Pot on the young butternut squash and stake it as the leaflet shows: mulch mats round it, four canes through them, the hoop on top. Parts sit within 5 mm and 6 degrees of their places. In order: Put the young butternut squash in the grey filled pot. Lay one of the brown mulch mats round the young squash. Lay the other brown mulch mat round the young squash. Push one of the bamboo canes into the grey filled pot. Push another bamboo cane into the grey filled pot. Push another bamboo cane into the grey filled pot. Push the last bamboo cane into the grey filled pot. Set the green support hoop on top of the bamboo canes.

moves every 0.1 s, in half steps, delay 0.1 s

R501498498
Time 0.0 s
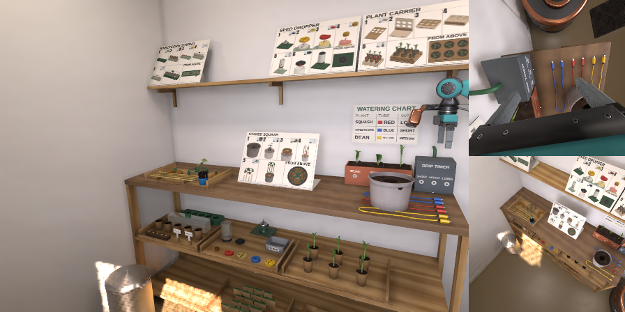C512 R719561547500600500461500408110

B500502500
B501507499
B502515498
B503523497
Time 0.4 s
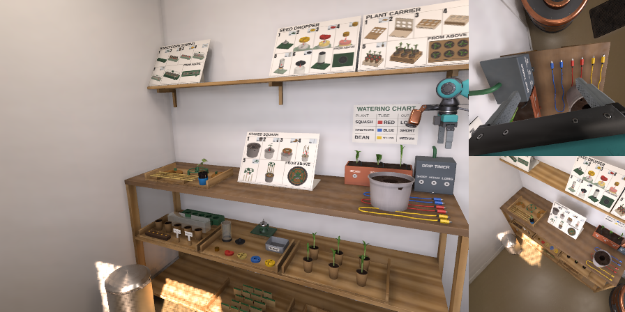C512 R718561546500600500461500408110

B504530497
B505537496
B506544495
B507551495
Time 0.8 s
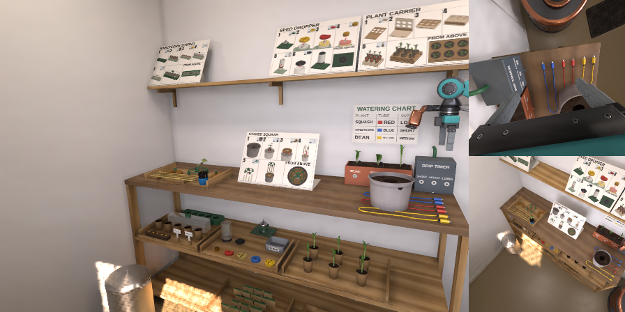C512 R712561536500600500460500408110

B507556494
B508561493
B509565493
B510570493
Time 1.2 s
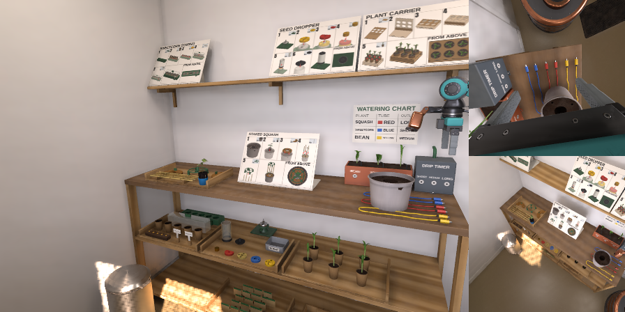C512 R702561518500600500458500409110

B510573492
B510575491
B510576492
B510577492
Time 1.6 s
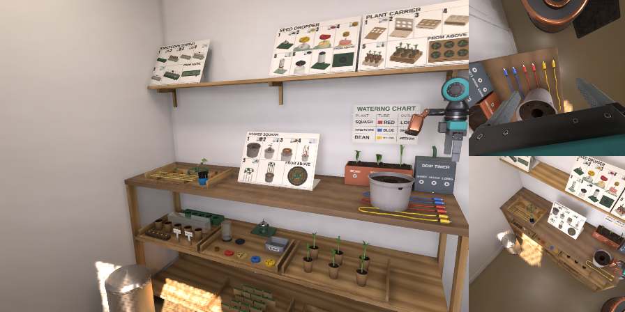C512 R688561495500600500456500410110

B510577493
B509579494
B512578490
B511573491
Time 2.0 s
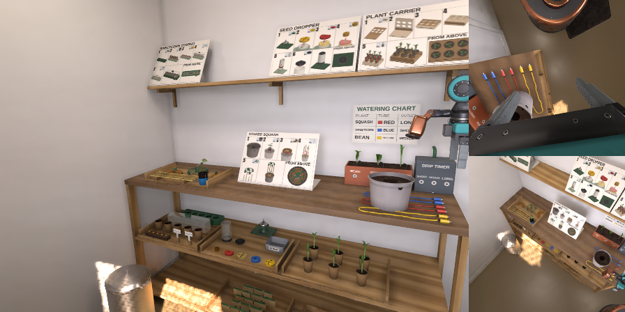C512 R673560470500600500454500411110

R498504504 B509567492
B508562492
B508558493
B507553494
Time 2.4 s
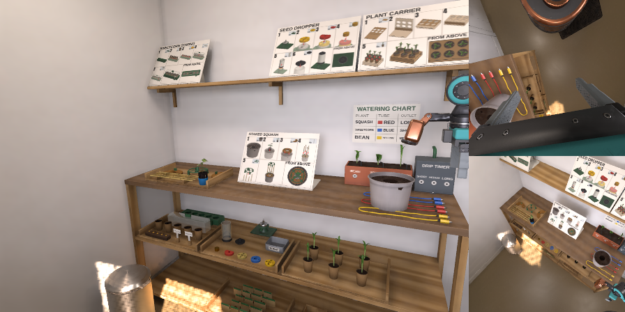C512 R660561450500600500452500412110

B506547495
B505541496
B505535496
B504528497
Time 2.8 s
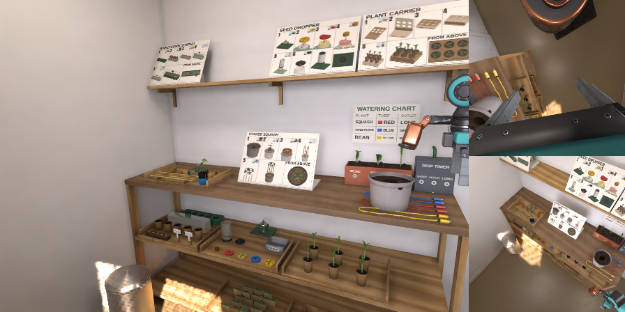C512 R650561436500600500451500413110

B503521498
B502513499
hold
hold
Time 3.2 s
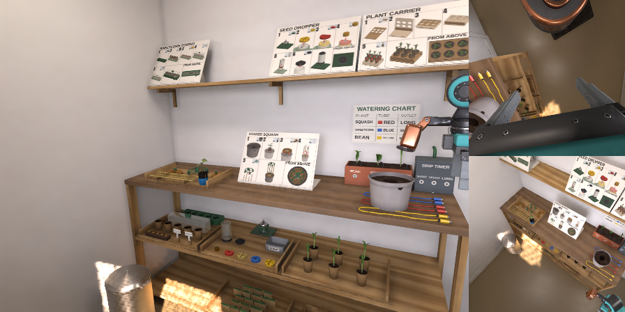C512 R646561431500600500450500413110

hold
hold
hold
B501501499
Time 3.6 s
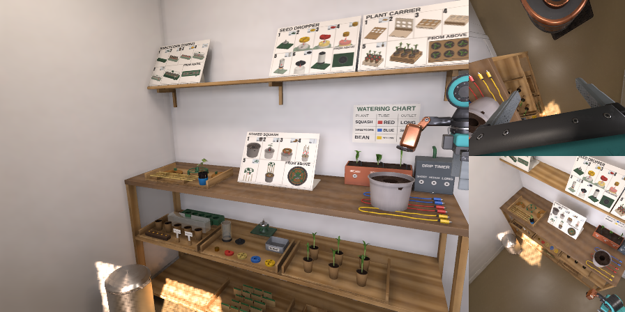C512 R646561431500600500450500413110

B503503496
B507507491
B511510487
B516514482
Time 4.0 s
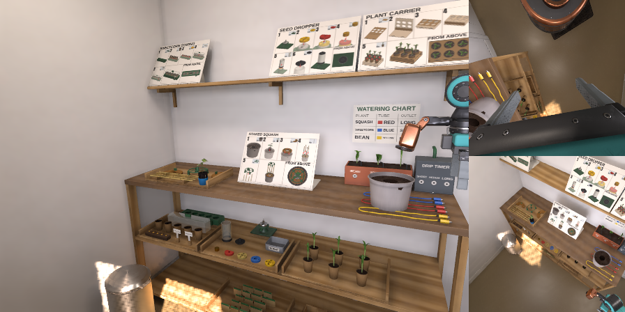C512 R645561432500600500449500414110

B519517478
B523520473
B526523469
B530526465
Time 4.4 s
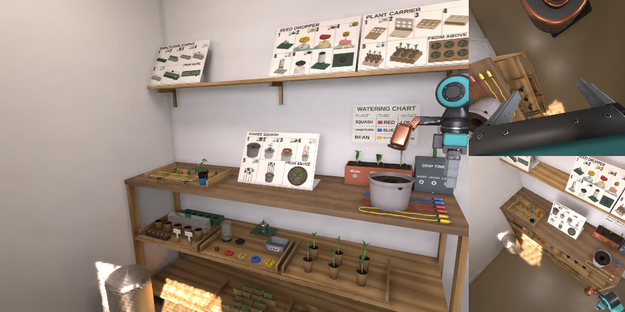C512 R642561435500600500444500417110

B534528461
B539531455
B541535453
B543537451
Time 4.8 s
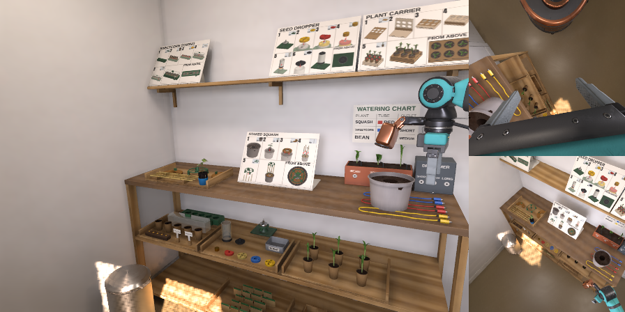C512 R637561443500600500434500425110

B546539448
B548543446
B548547443
B548549435
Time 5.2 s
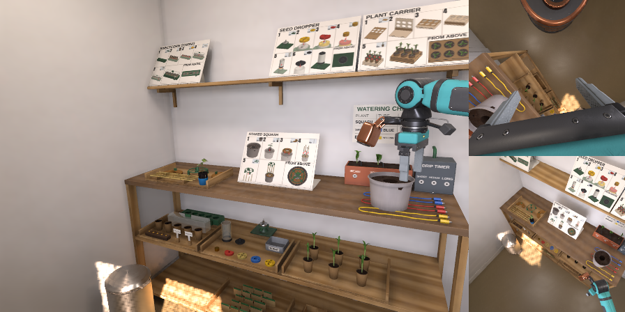C512 R627562455501600500424500435110

B553550435
B556548435
B560547433
B562548432
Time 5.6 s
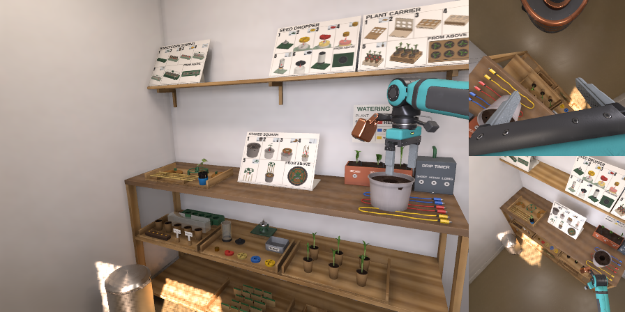C512 R625561465500600500413500450110

B563549431
B563549430
B565548429
B566549429
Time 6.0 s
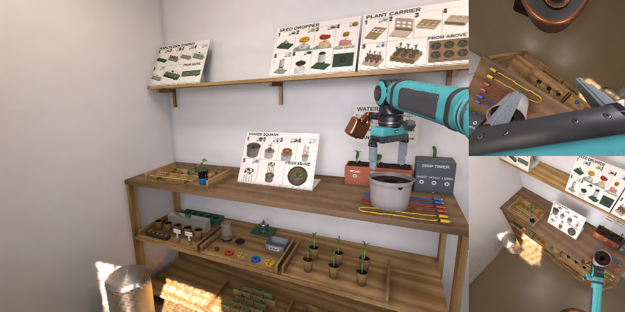C512 R623561479500600500405500468110

B565549429
B563550430
B562549430
B561549431
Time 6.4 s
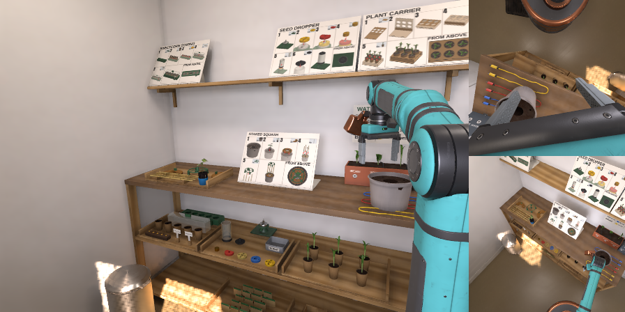C512 R624561495500600500401500487110

B559547432
B559548434
B558547436
B555546438
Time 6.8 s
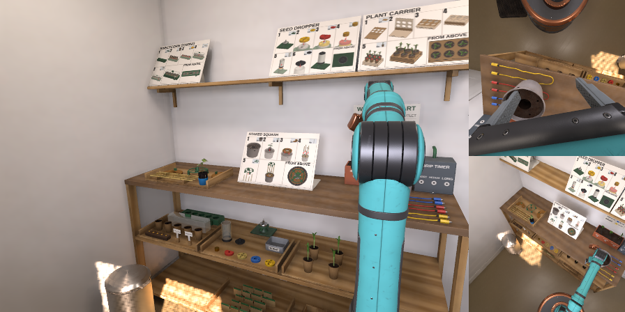C512 R627561509500600500400500506110

B552544440
B550542442
B548539445
B545537449
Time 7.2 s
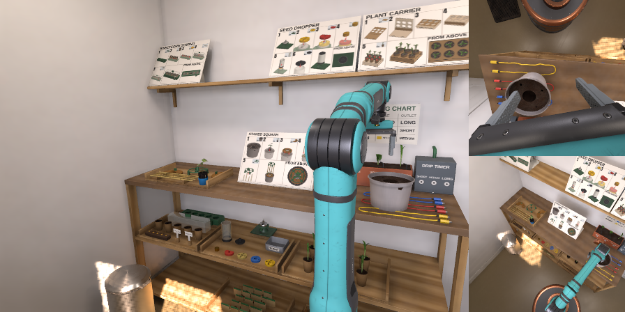C512 R633561521500600500403500523110

B542535452
B538533456
B535530459
B532527463
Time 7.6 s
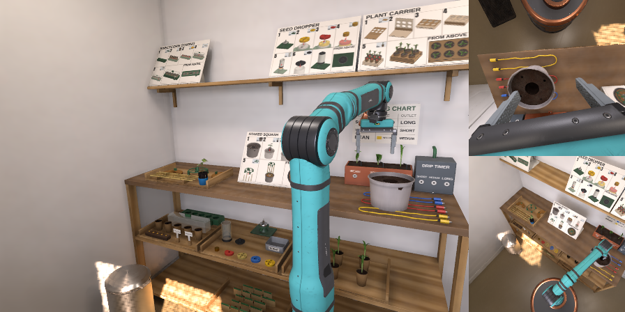C512 R638561530500600500407500536110

B529524467
B525521471
B521518475
B517515480
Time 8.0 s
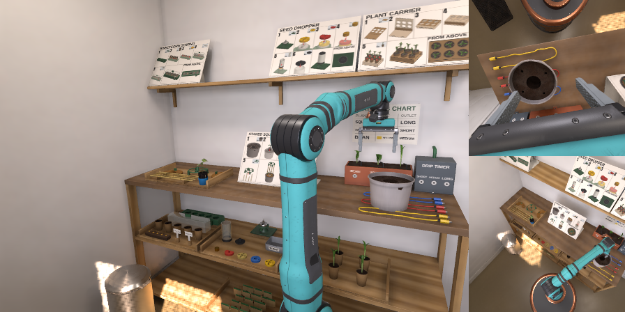C512 R643561535500600500410500544110

B513512485
B509509489
B505505493
hold
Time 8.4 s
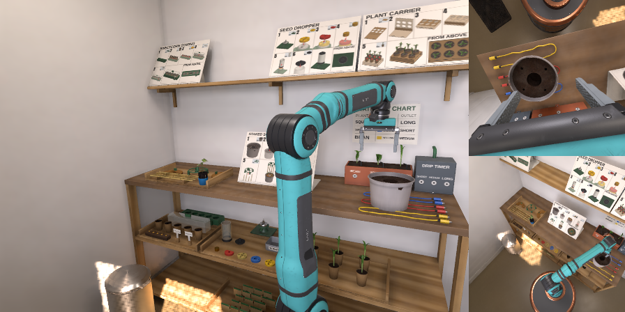C512 R645561537500600500412500548110

hold
hold
hold
B500502500
B500508500
